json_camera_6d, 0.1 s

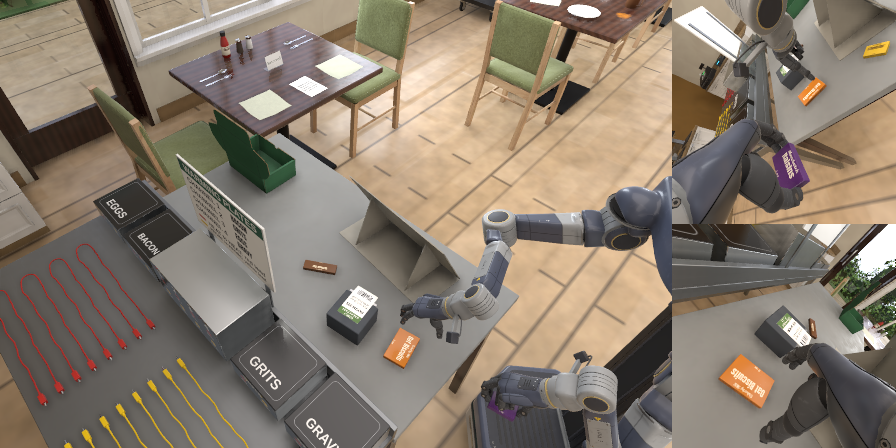R 243 292 1252, 1 65 76, -88 -36 31, 91, tips 15 -6 124, 23 100 125, 6 100 125, -9 40 66, -21 39 60. L 395 421 1035, -11 76 64, 83 43 -36, 57, tips 15 -11 124, 23 -83 125, 7 -82 125, -10 -43 56, -22 -42 51. Base. Camera 2035, 0 -67 -75
{"right": {"position": [0.243, 0.292, 1.252], "rotation": [-0.476, 0.669, -0.570, -0.879, -0.358, 0.314], "gripper": 0.091, "thumb": [0.015, -0.006, 0.124], "index": [0.023, 0.100, 0.125], "middle": [0.006, 0.100, 0.125], "ring": [-0.009, 0.040, 0.066], "little": [-0.021, 0.039, 0.060]}, "left": {"position": [0.395, 0.421, 1.035], "rotation": [0.548, -0.487, 0.680, 0.829, 0.425, -0.364], "gripper": 0.057, "thumb": [0.015, -0.011, 0.124], "index": [0.023, -0.083, 0.125], "middle": [0.007, -0.082, 0.125], "ring": [-0.010, -0.043, 0.056], "little": [-0.022, -0.042, 0.051]}, "base": [0.000, 0.000, 0.000]}

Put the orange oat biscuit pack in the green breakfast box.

{"right": {"position": [0.223, 0.308, 1.249], "rotation": [-0.525, 0.637, -0.564, -0.851, -0.394, 0.348], "gripper": 0.092, "thumb": [0.014, -0.007, 0.124], "index": [0.023, 0.101, 0.125], "middle": [0.006, 0.100, 0.125], "ring": [-0.009, 0.040, 0.066], "little": [-0.021, 0.039, 0.060]}, "left": {"position": [0.419, 0.425, 1.024], "rotation": [0.567, -0.482, 0.668, 0.817, 0.431, -0.382], "gripper": 0.042, "thumb": [0.016, -0.031, 0.122], "index": [0.023, -0.073, 0.125], "middle": [0.006, -0.072, 0.123], "ring": [-0.010, -0.043, 0.056], "little": [-0.021, -0.041, 0.051]}, "base": [0.000, 0.000, 0.000]}
